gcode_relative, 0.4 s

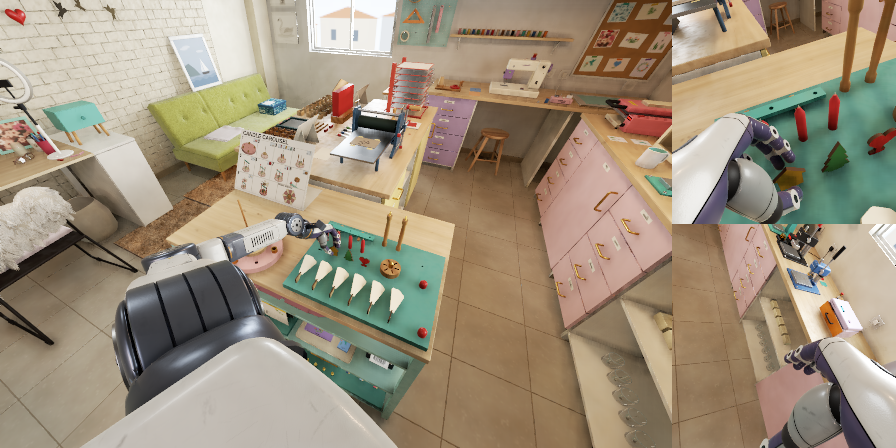R 514 -137 423, 0 0 -100, 96 -29 0, 96, tips 15 -12 123, 21 106 124, 4 106 125, -13 107 122, -28 104 102. L 478 539 53, 18 -40 -90, -91 -41 0, 25, tips 15 -27 124, 24 -67 125, 7 -67 125, -10 -40 66, -22 -39 59. Head 51 42. Camera 103 65 720, 47 58 -67, 77 -63 0

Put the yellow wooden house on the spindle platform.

T2 G91 G1 X0.3 Y0.1 Z-0.2 A0.0 B0.0 C0.0 S14.8
T2 M100 (thumb) -0.1 -4.1 1.0
T2 M100 (index) 0.0 7.2 0.1
T2 M100 (middle) 0.0 6.2 0.1
